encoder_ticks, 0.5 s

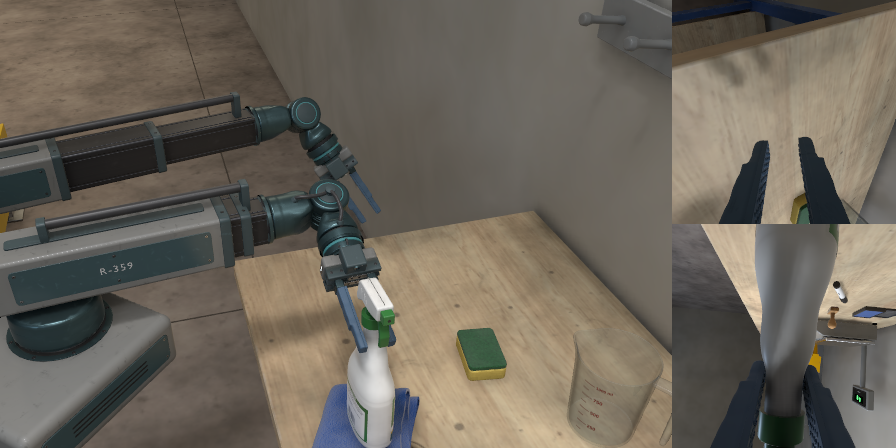R joints 40 12 10 -69 -93 92, 224 -604 207, -64 -68 -35, 73 -68 0, 30. L joints -34 150 160 31 -67 -113, 653 -374 103, 6 -61 -79, 62 -60 50, 24. Torso joints 703. Camera -426 -913 880, 72 41 -56, 49 -87 -1
2499,12,10,1259,988,3090,30,1661,150,160,2402,1285,766,24,703

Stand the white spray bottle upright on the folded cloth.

2498,12,10,1258,988,3089,1,1661,150,161,2402,1285,766,24,694
